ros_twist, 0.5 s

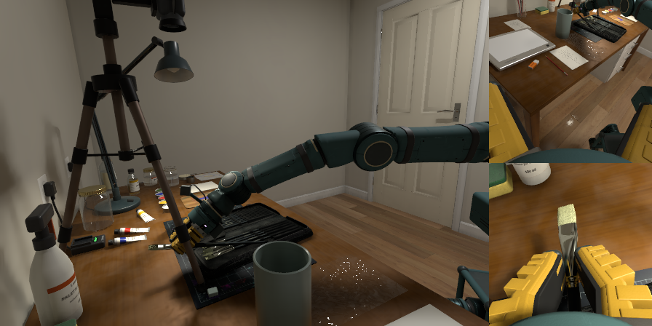R 359 -959 70, 54 -61 -59, -76 -65 -2, 8. L 521 83 328, -12 -95 -30, -99 12 2, 87. Camera 825 -604 383, -92 -33 -21, -33 94 -6

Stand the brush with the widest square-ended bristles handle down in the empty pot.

right_twist: {linear: {x: -0.025, y: -0.029, z: 0.105}, angular: {x: -0.21, y: -0.17, z: -0.19}}
right_gripper: {position: 0.003}
left_twist: {linear: {x: 0.000, y: 0.000, z: 0.000}, angular: {x: 0.00, y: 0.00, z: 0.00}}
left_gripper: {position: 0.087}
